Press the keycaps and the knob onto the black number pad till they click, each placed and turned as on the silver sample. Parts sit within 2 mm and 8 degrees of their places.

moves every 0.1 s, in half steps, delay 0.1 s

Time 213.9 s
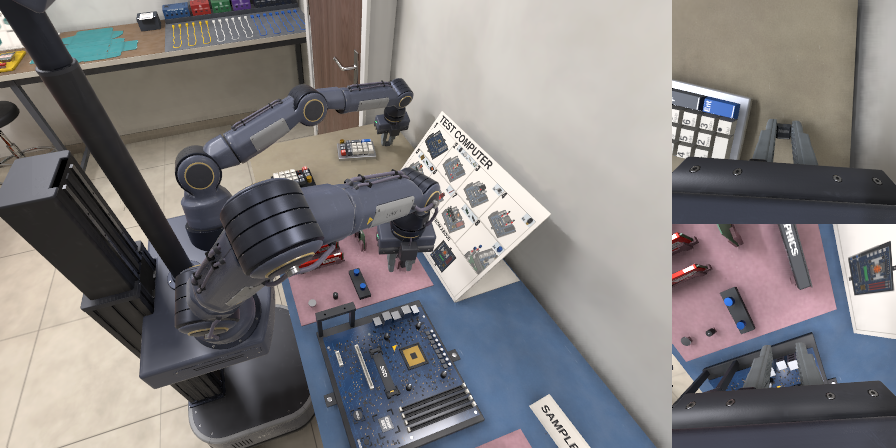C548 R535661366500600500600500505029e482570316 L543684522495596527598500520018e476610471

L439452468500532500500
L429466464500536500500
L425472460499540502500e420408502
L411484452499548502500e406414504
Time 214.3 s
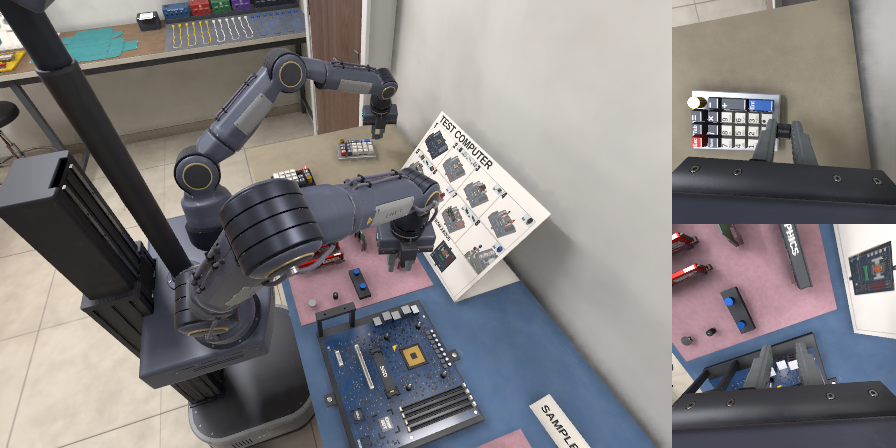C548 R534661365500600500600500505029e483570316 L531675516502596528600499497018e461587470

L394494444499556502500
L382500440499560502500
L382500440499562502500
L383502439499564502500
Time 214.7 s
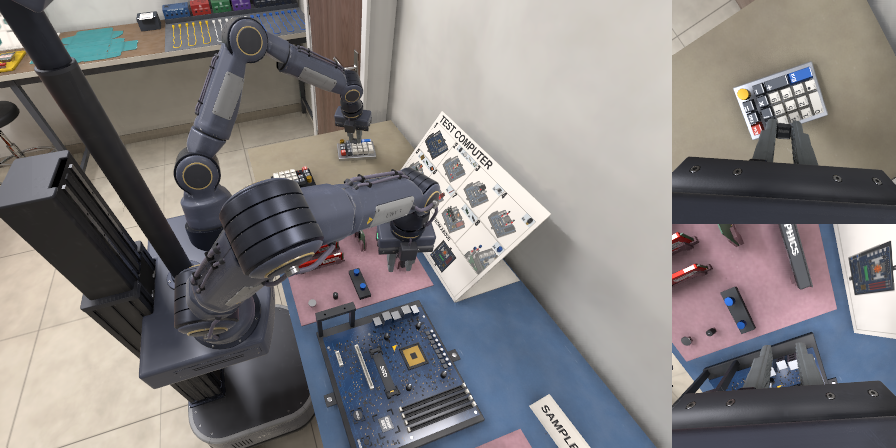C548 R534661366500600500600500505029e483570316 L512673506511596526592500462018e443574470

L383502439499564502500
L382502438499564502500
L385504440499562502500
L390514444499558502500
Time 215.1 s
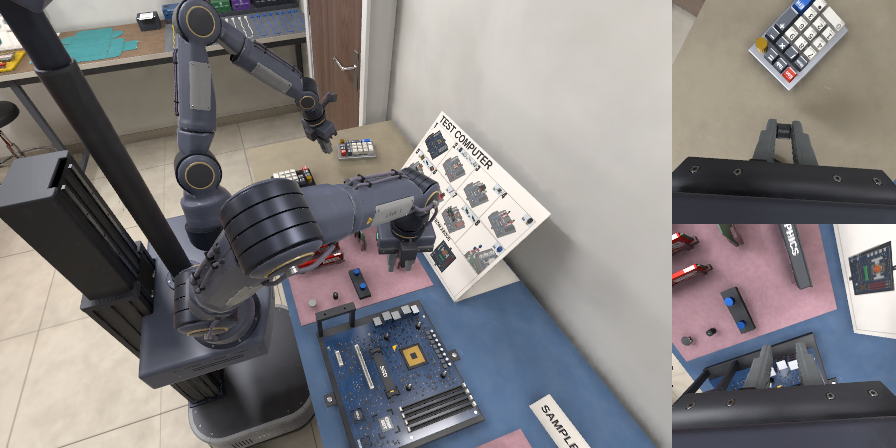C548 R534661366500600500600500505029e483570316 L485674492523596517561500420018e413563465

L404524452499552502500
L435534466499534502500
L466536482499518502500
L486524492499508502500
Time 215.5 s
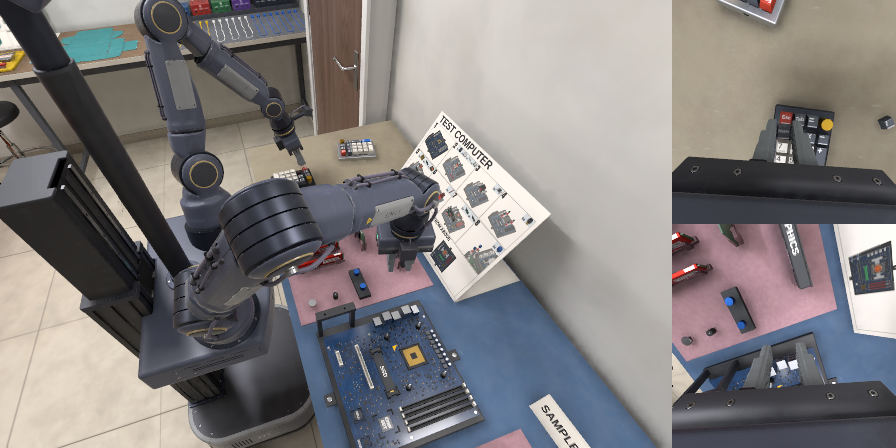C548 R534661365500600500600500505029e483570316 L468679483527596509533500406018e406562463

hold
hold
hold
L498508499
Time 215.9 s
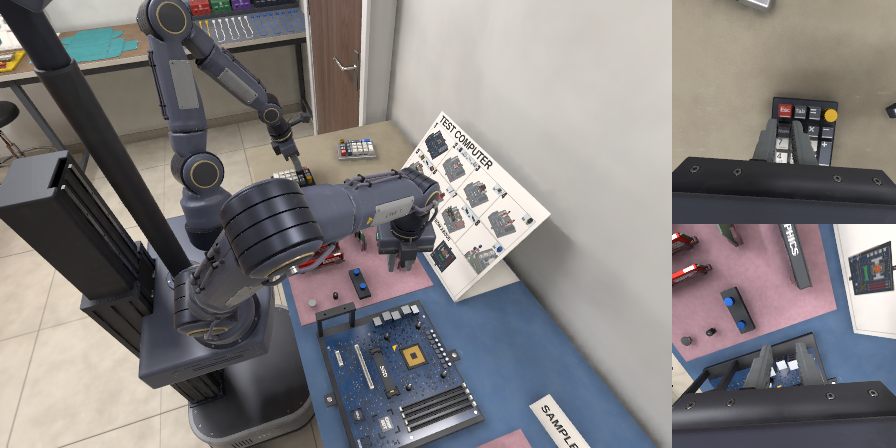C548 R534661366500600500600500505029e483570316 L467681483526596508531500405018e407562463

L498516499
L498514499
L500506500
hold
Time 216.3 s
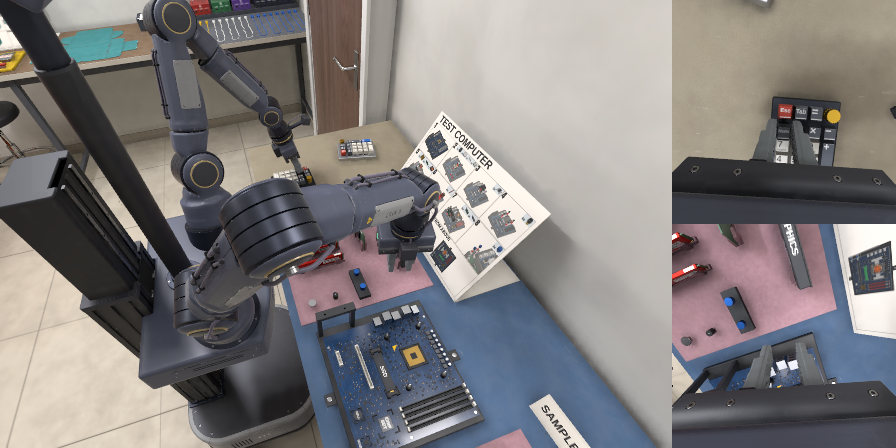C548 R534661366500600500600500505029e483570316 L467684483526596508531500405018e409563465

hold
hold
L498500499501500498510
hold
hold
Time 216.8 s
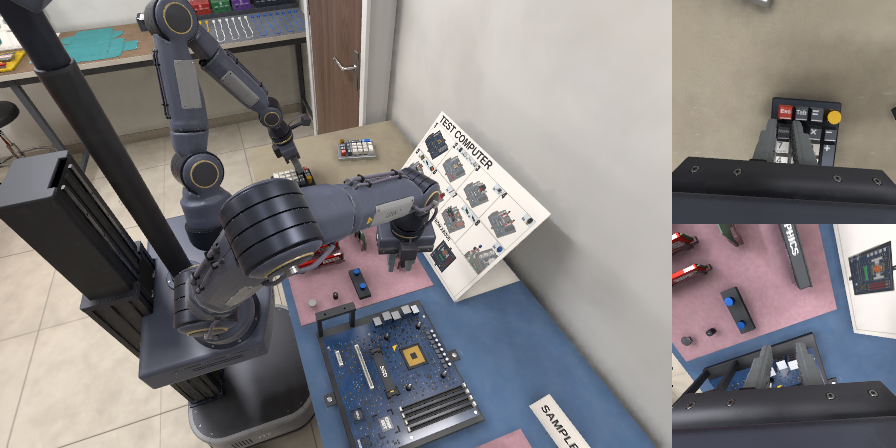C548 R534661366500600500600500505029e483570316 L467684483526596508531500405018e409563465

L497498500
hold
hold
hold
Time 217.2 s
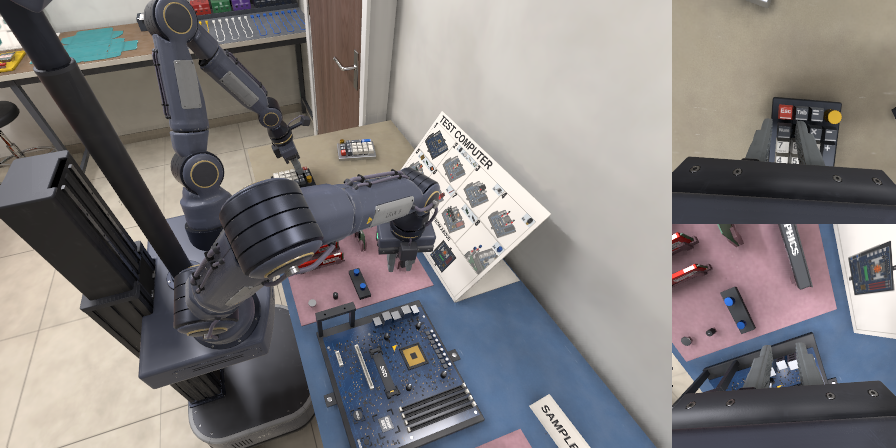C548 R534661366500600500600500505029e483570316 L467684483527596509531500405028e409563465

hold
L497488500
L498480503
L497480518500500500500
L495490529
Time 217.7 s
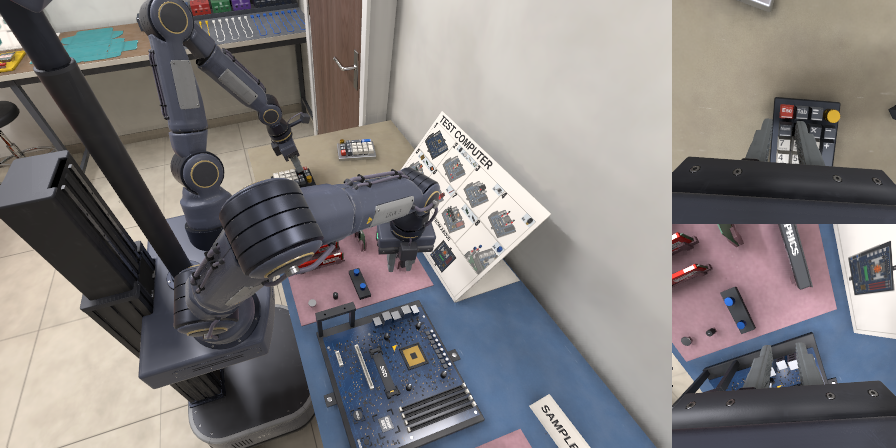C548 R534661365500600500600500505029e483570316 L467681484527596509531500405028e407562463

L495504524
L497514510
L497512500
hold
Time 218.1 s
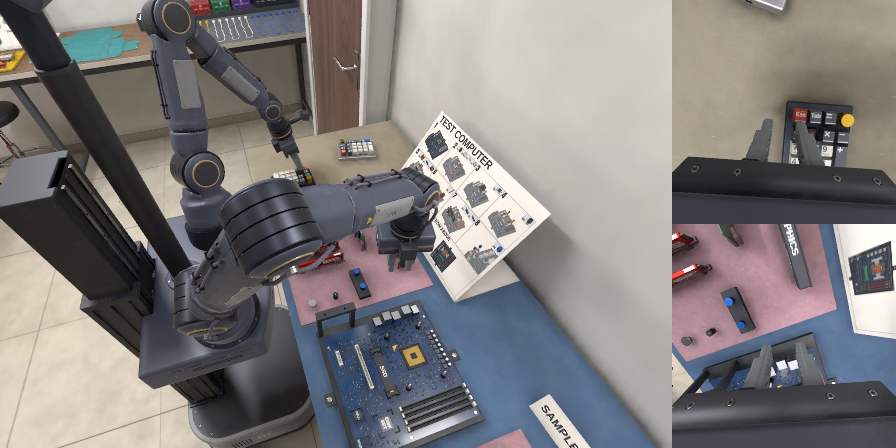C548 R534661366500600500600500505029e483570316 L467682488526596508531500405028e408563465

hold
L498490499
L501478496
L508468483499494504500
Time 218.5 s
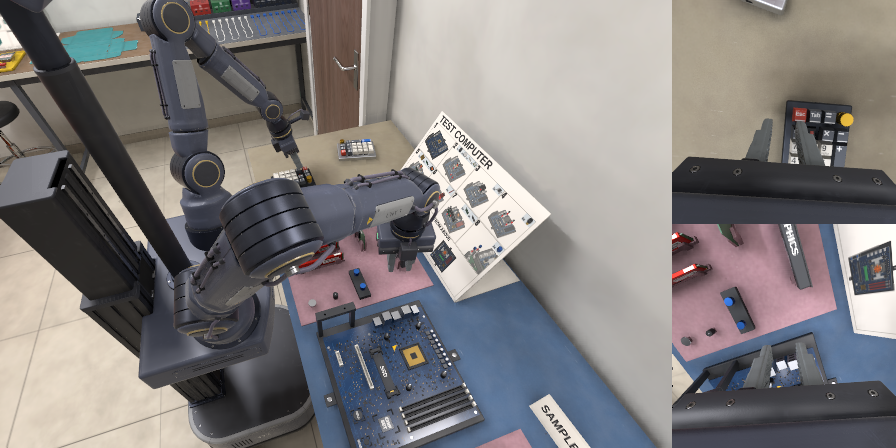C548 R534661366500600500600500505029e483570316 L467680488526596508531500405028e406563464

L515468461496486512500
L528478433491472518500
L542490409488462526500
L550498392483456529500
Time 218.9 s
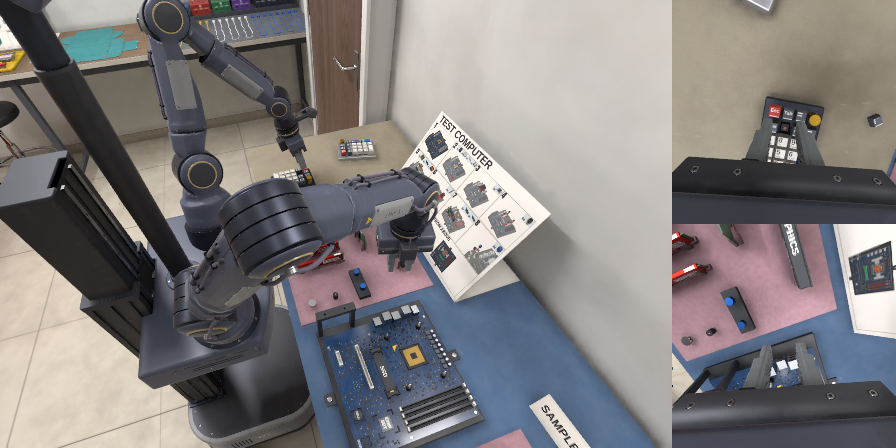C548 R534661366500600500600500505029e483570316 L473676474512599506548500412028e411562464

L554500383480452530500
L551516383477454527500
L546540390476456525500
L536550417479466517500
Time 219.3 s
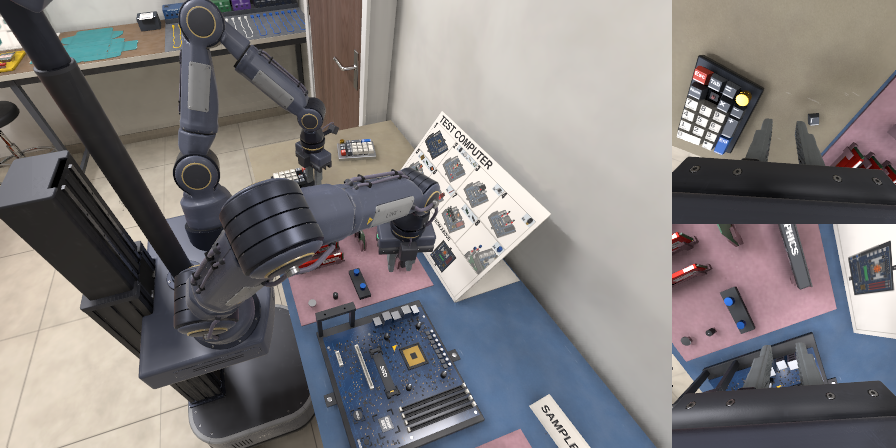C548 R534661365500600500600500505029e483570316 L484680451492599492574501432028e433567466

L519548452487480510500e566532512
L506540482493492502500
L502538494
L498526499
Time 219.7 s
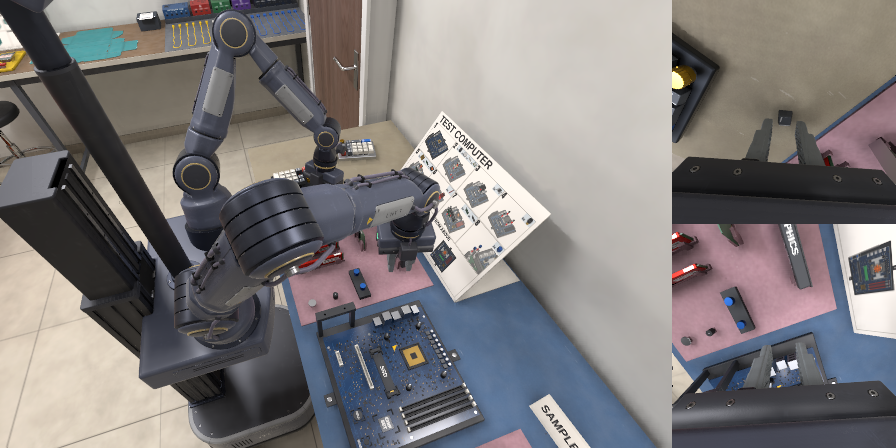C548 R534661366500600500600500505029e483570316 L487689444488598485580500439028e444573468

hold
L499500502
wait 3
L498500499500498500488
hold
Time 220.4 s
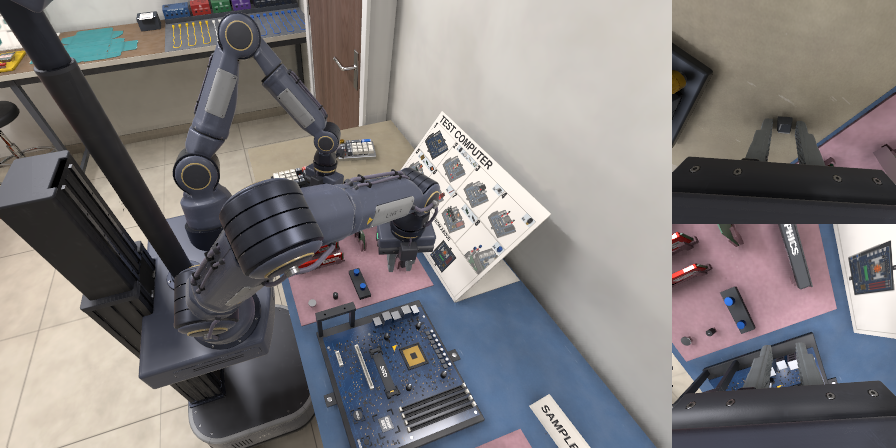C548 R534661365500600500600500505029e483570316 L487691444488598485579500439028e444574468

hold
hold
hold
hold
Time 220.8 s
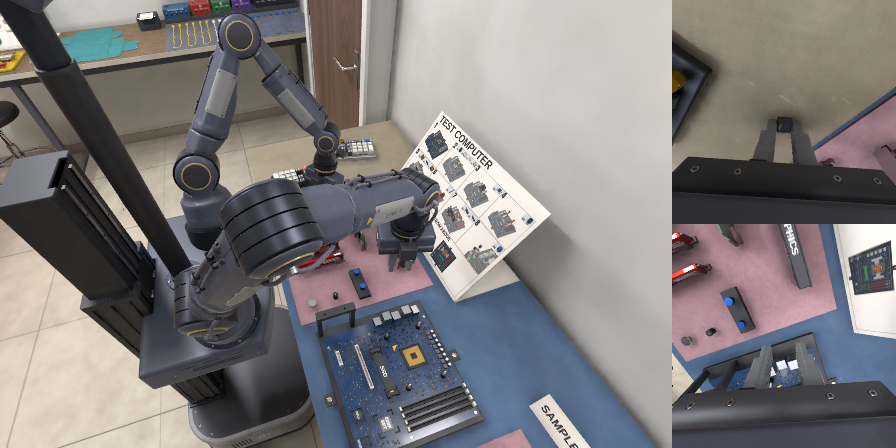C548 R534661365500600500600500505029e483570316 L487691444488598485580500440018e445574468

L497492500
L498474499
L496456502500502500500
L489442514500508500500
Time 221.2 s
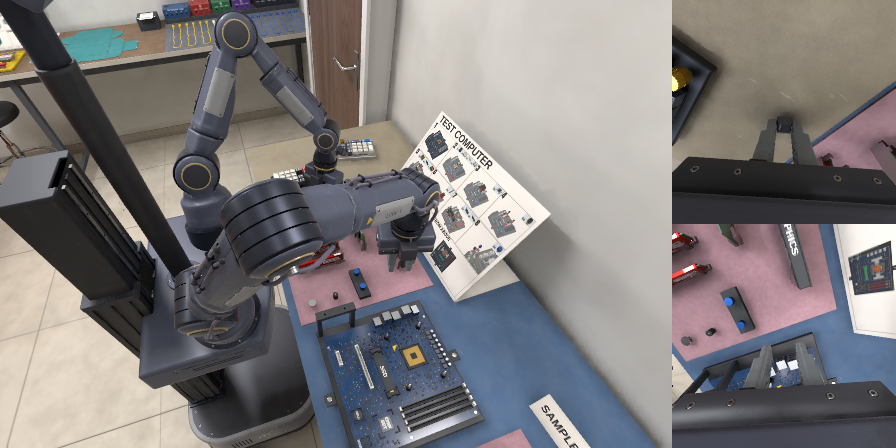C548 R534661365500600500600500505029e483570316 L487686444488598485580500440018e441571467

L477442533500518500500
L461458561500532500500
L447474586500544500500
L441490594500550500500
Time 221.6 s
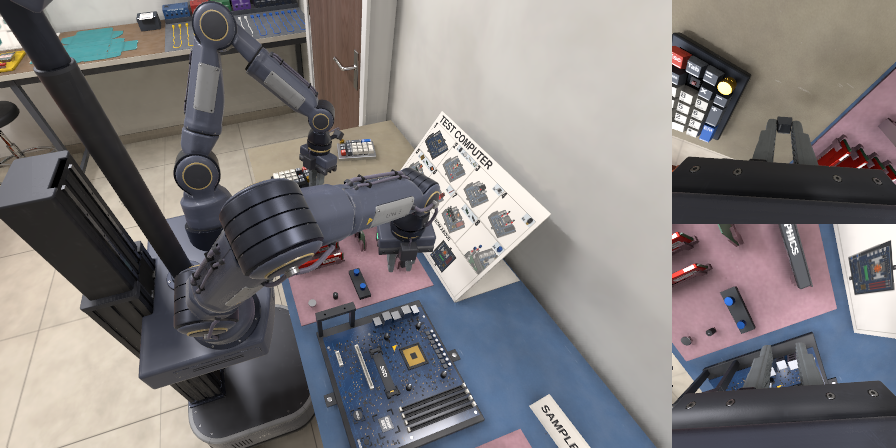C548 R534661365500600500600500505029e483570316 L480677456486598487565500424018e429568469

L440496592500550500500
L445500586502546501500
L454504573502540501500
L468520549502528501500
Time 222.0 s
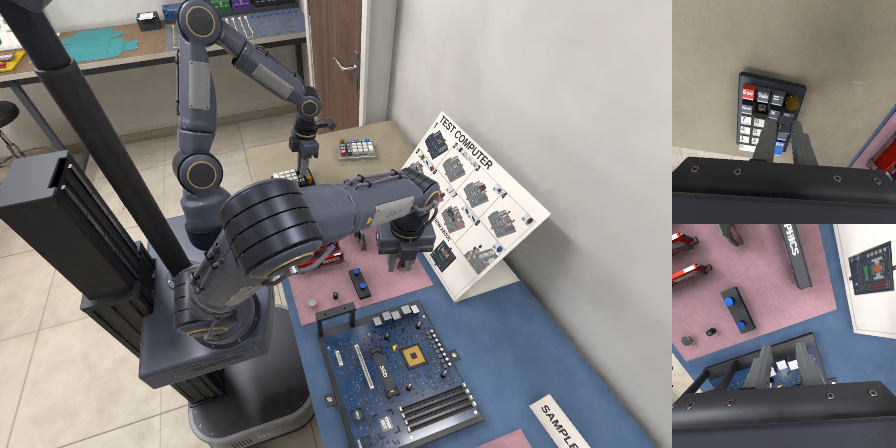C548 R534661366500600500600500505029e483570316 L468677474482598493537500407018e421567470

L483530525500514500500
L494522508
hold
hold
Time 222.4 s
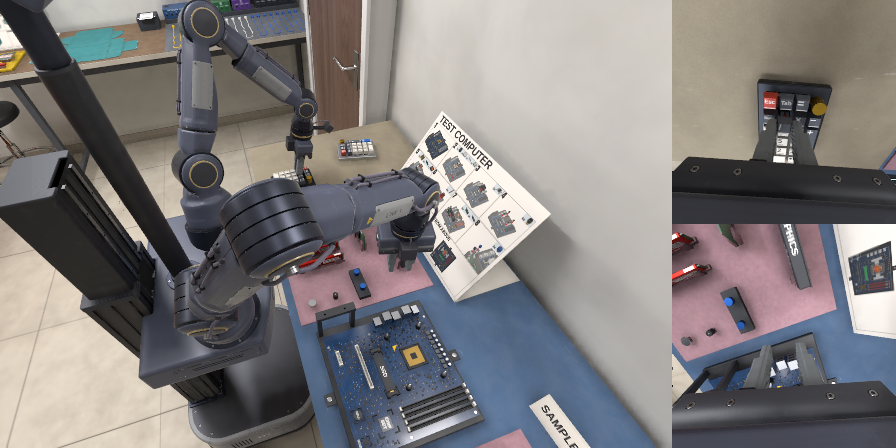C548 R534661366500600500600500505029e483570316 L467681478482598494531500405018e422568472

hold
L498502499
L498506499
L497506498
hold
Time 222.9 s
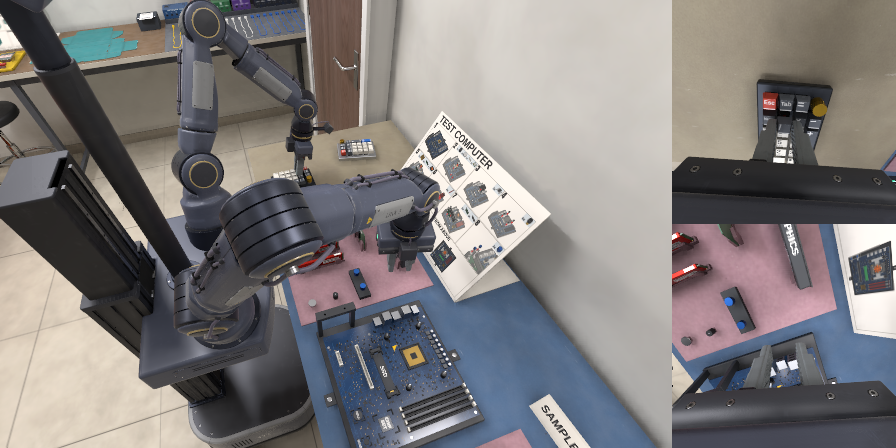C548 R534661366500600500600500505029e483570316 L466682477482598494531500405018e423568472

hold
hold
L500498500501500498510
hold
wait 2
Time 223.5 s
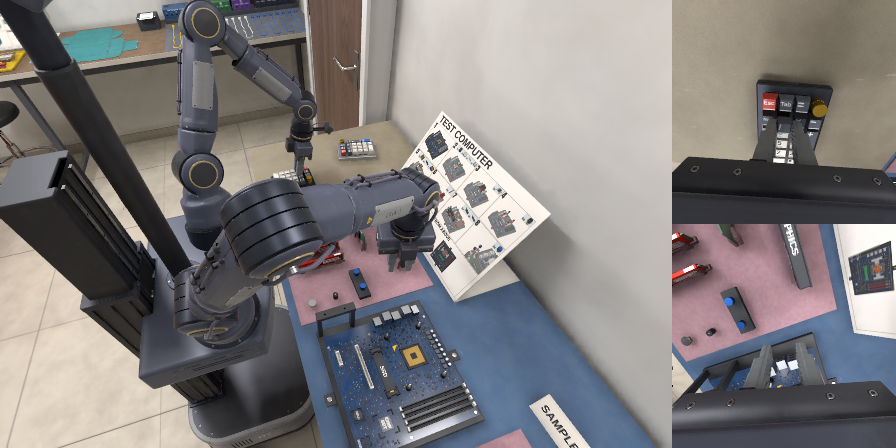C548 R534661366500600500600500505029e483570316 L466682477482598494531500405018e423568472

hold
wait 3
L497496500
L495492504
L488492516
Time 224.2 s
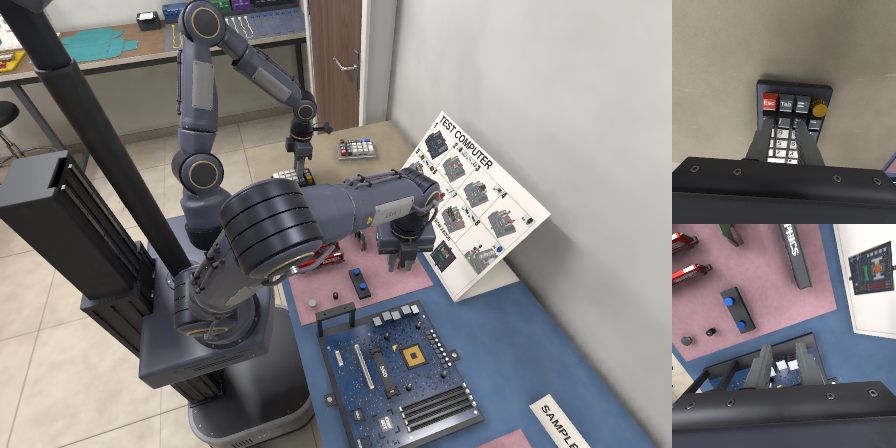C548 R534661366500600500600500505029e483570316 L466682478482598494531500405028e422568472

L482494527
L486504522
L494512508
L500512500
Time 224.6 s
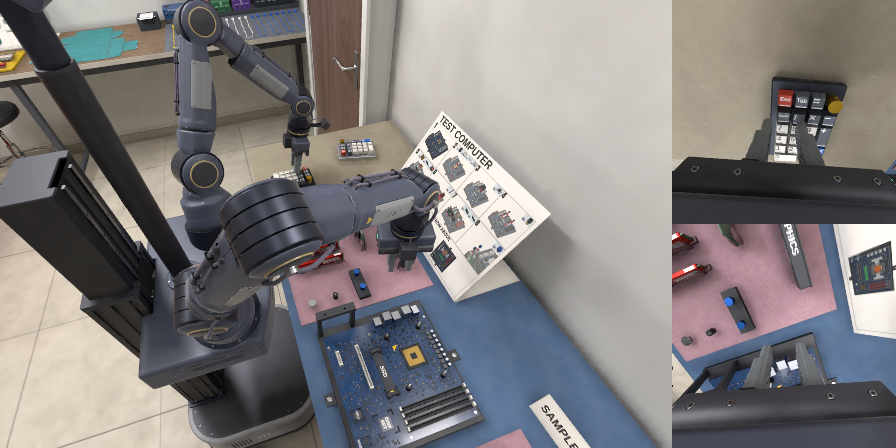C548 R534661366500600500600500505029e483570316 L464681482482598494531500405028e421568472

hold
hold
L498490499
L497478500
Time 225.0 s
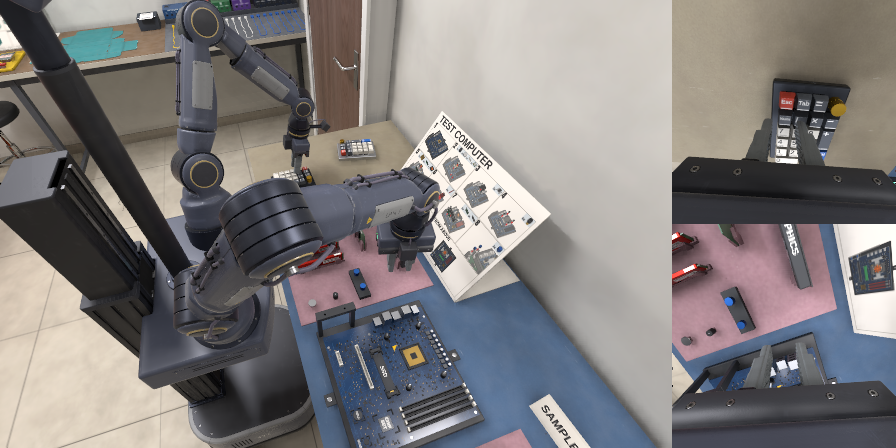C548 R534661366500600500600500505029e483570316 L464683482482598494531500405028e421568473

L492474514502504497500
L486476532503510490500
L476474562506518479500
L469472580508522473500
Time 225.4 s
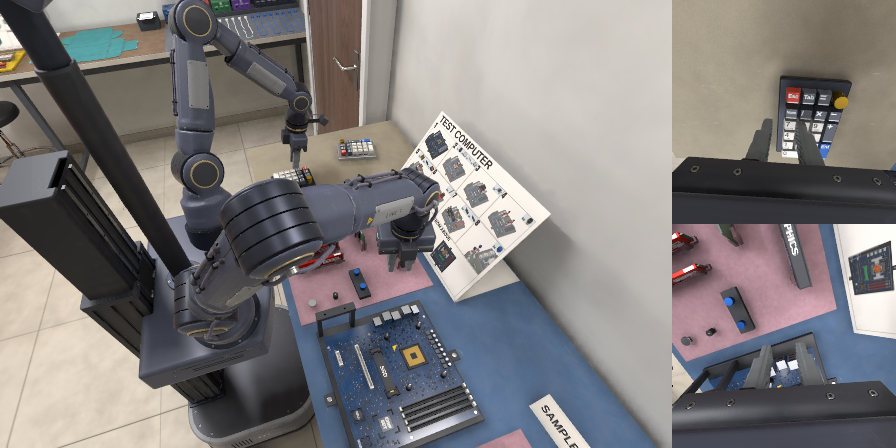C548 R534661366500600500600500505029e483570316 L463678485485599496528500404028e417566471

L474478563506518479500
L486486535504510488500
L495494514
hold
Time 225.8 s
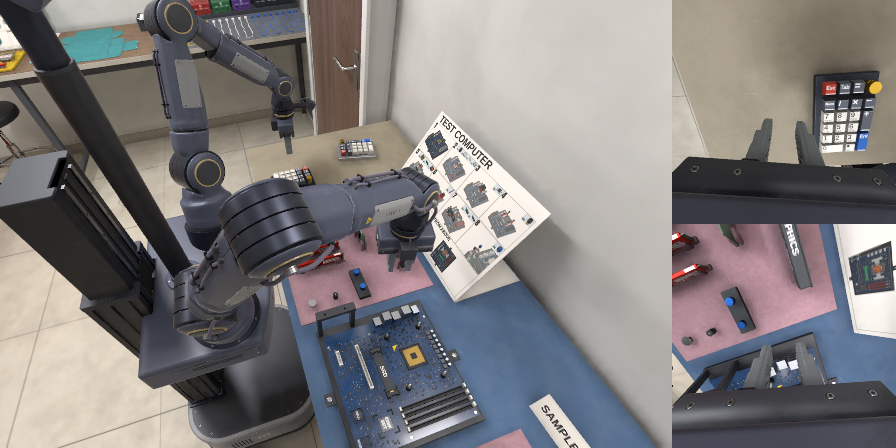C548 R534661366500600500600500505029e483570316 L458674498500600500516500401028e408564467

L498498499500500500500
L498498499
hold
L497496498500500500540
L493484492500500500540
L489464484500500500540
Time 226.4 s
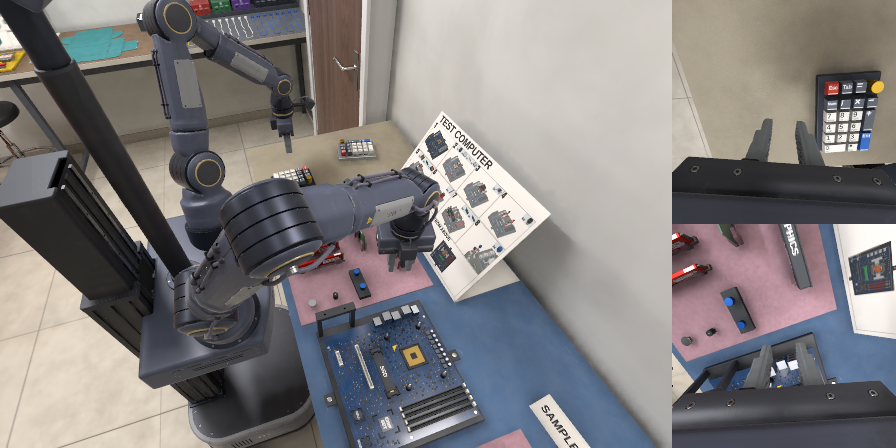C548 R534661366500600500600500505029e483570316 L458674498500600501516501401028e408564466

L479426471500500500540
L469396459498500499540
L467386455498500499531
L470398460
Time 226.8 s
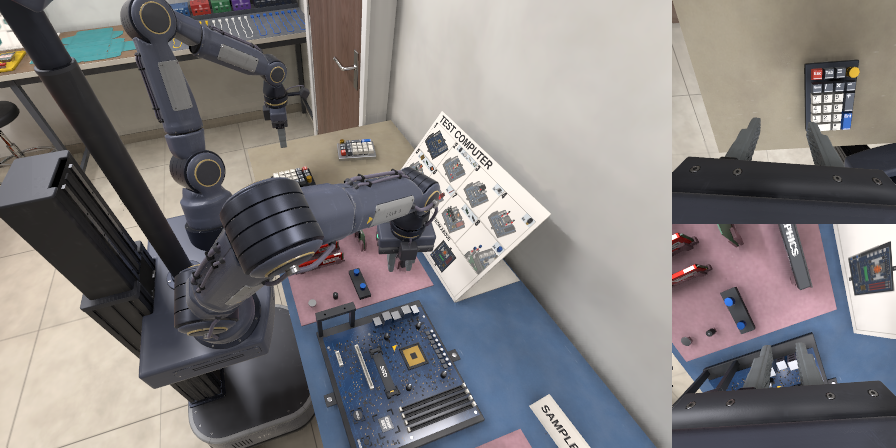C548 R534661366500600500600500505029e483570316 L453657492501600500516500401068e394560452

L479428471
L488462483
L495486494
hold
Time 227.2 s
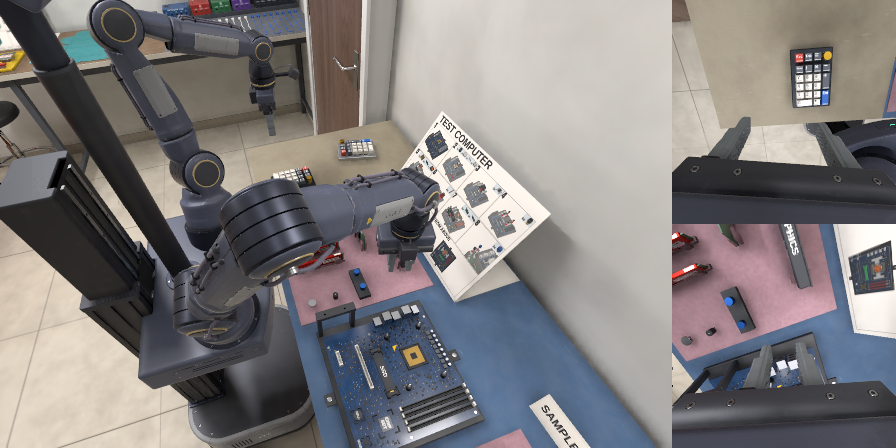C548 R534661365500600500600500505029e483570316 L450644487501600500516500401080e388560446

hold
hold
hold
L498498499
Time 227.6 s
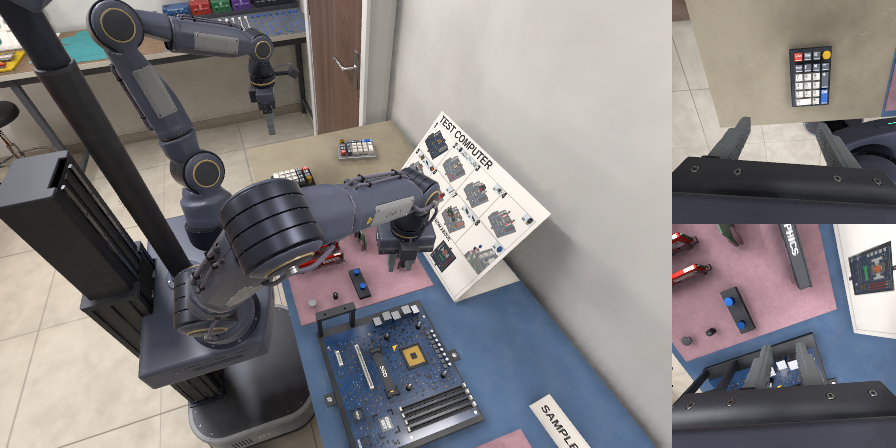C548 R534661366500600500600500505029e483570316 L450644487500600500516500401080e388560446

hold
hold
hold
hold
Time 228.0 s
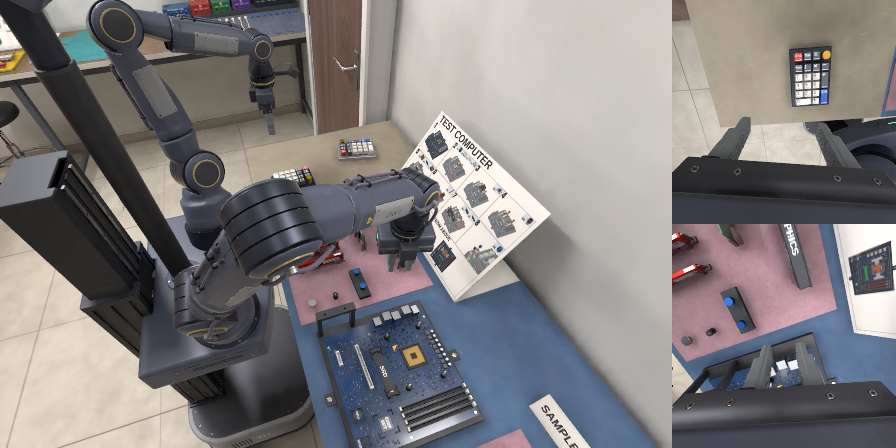C548 R534661366500600500600500505029e483570316 L450644487500600500516500401080e388560446

hold
hold
hold
hold
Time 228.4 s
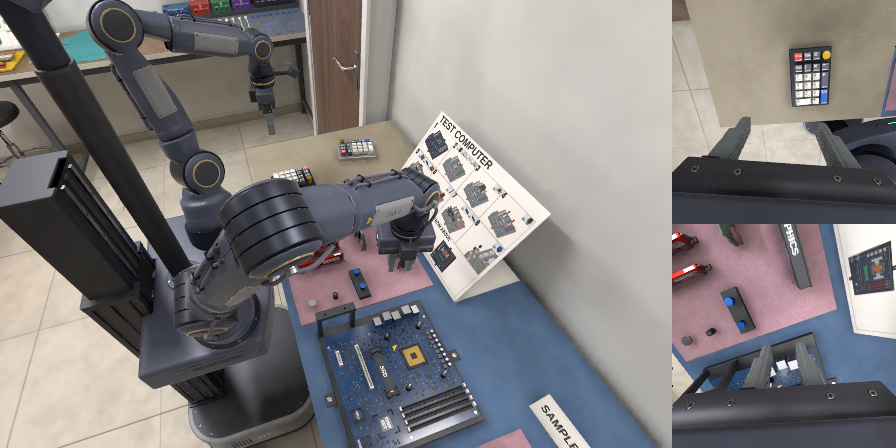C548 R534661366500600500600500505029e483570316 L450644487500600500516500401080e388560446

done
